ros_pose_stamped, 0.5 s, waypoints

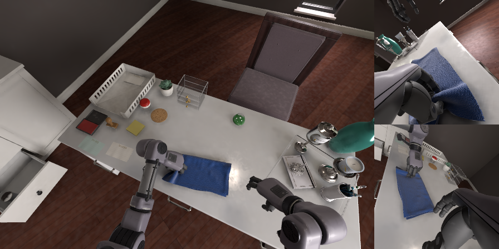R 355 -223 937, 0 0 -100, 76 64 0, 60, tips 15 9 125, 24 84 125, 5 84 125, -11 40 66, -27 37 60. L 427 109 778, 0 -4 -100, -1 100 -4, 10, tips 16 -38 121, 22 -63 124, 5 -63 123, -12 -41 57, -27 -38 52. Base. Head 12 60. Camera 225 14 1597, 49 10 -87, 21 -98 0
right_pose: {position: {x: 0.3552, y: -0.2227, z: 0.9374}, orientation: {x: -0.421, y: -0.907, z: 0.001, w: 0.001}}
right_gripper: {position: 0.0603}
right_thumb: {thumb_x: 0.0155, thumb_y: 0.0089, thumb_z: 0.1245}
right_index: {index_x: 0.0239, index_y: 0.0841, index_z: 0.1254}
right_middle: {middle_x: 0.0050, middle_y: 0.0842, middle_z: 0.1252}
right_ring: {ring_x: -0.0113, ring_y: 0.0398, ring_z: 0.0663}
right_little: {little_x: -0.0270, little_y: 0.0373, little_z: 0.0599}
left_pose: {position: {x: 0.4271, y: 0.1089, z: 0.7782}, orientation: {x: -0.003, y: 1.000, z: -0.020, w: 0.002}}
left_gripper: {position: 0.0096}
left_thumb: {thumb_x: 0.0157, thumb_y: -0.0383, thumb_z: 0.1213}
left_index: {index_x: 0.0219, index_y: -0.0628, index_z: 0.1240}
left_middle: {middle_x: 0.0050, middle_y: -0.0629, middle_z: 0.1235}
left_ring: {ring_x: -0.0116, ring_y: -0.0412, ring_z: 0.0569}
left_little: {little_x: -0.0273, little_y: -0.0383, little_z: 0.0524}
base: {forward: 0.0000, left: 0.0000, turn_left: 0.000}
head: {pan: 0.207, tilt: 1.046}

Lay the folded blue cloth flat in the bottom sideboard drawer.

right_pose: {position: {x: 0.3550, y: -0.2226, z: 0.9373}, orientation: {x: -0.421, y: -0.907, z: 0.001, w: 0.001}}
right_gripper: {position: 0.0602}
right_thumb: {thumb_x: 0.0156, thumb_y: 0.0089, thumb_z: 0.1245}
right_index: {index_x: 0.0238, index_y: 0.0847, index_z: 0.1254}
right_middle: {middle_x: 0.0050, middle_y: 0.0850, middle_z: 0.1244}
right_ring: {ring_x: -0.0113, ring_y: 0.0396, ring_z: 0.0666}
right_little: {little_x: -0.0270, little_y: 0.0373, little_z: 0.0602}
left_pose: {position: {x: 0.4263, y: 0.1062, z: 0.7772}, orientation: {x: -0.003, y: 1.000, z: -0.019, w: 0.001}}
left_gripper: {position: 0.0000}
left_thumb: {thumb_x: 0.0168, thumb_y: -0.0493, thumb_z: 0.1180}
left_index: {index_x: 0.0208, index_y: -0.0544, index_z: 0.1224}
left_middle: {middle_x: 0.0050, middle_y: -0.0544, middle_z: 0.1215}
left_ring: {ring_x: -0.0116, ring_y: -0.0422, ring_z: 0.0559}
left_little: {little_x: -0.0275, little_y: -0.0400, little_z: 0.0509}
base: {forward: -0.0001, left: -0.0001, turn_left: 0.000}
